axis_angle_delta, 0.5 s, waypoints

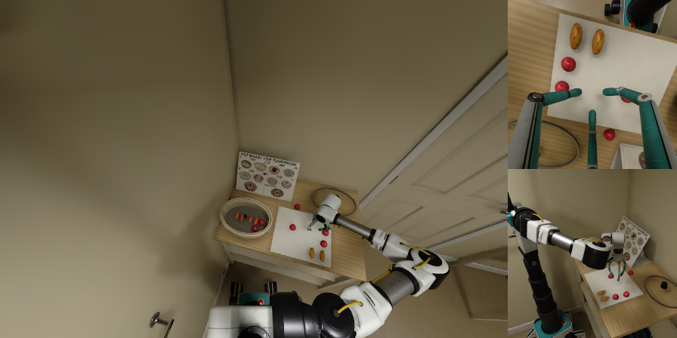R 443 -370 110, -2 1 -100, 53 85 -1, 48, tips 0 -31 200, 26 15 199, -26 16 199. Base. Camera 49 -11 1194, 61 0 -79, 0 -100 -1

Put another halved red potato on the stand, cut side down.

position: -0.2 -9.4 -5.3; rotation: -0.01 -0.08 1.00 18.0; gripper: 4.8; thumb: 0.0 0.0 0.0; index: 0.0 0.0 0.0; middle: 0.1 0.0 0.0
base: 0.0 0.0 0.0
